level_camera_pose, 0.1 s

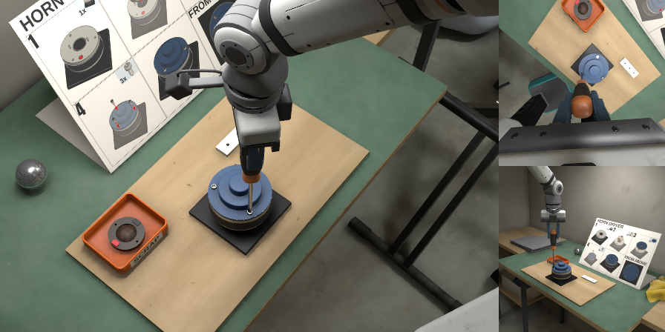R 8 768 513, 0 100 0, -16 0 99, 29. Camera 1014, 1 84 54, 100 -1 0
R502692378500600500484500599029

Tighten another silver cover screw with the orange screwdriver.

R502693378500600500481500598000
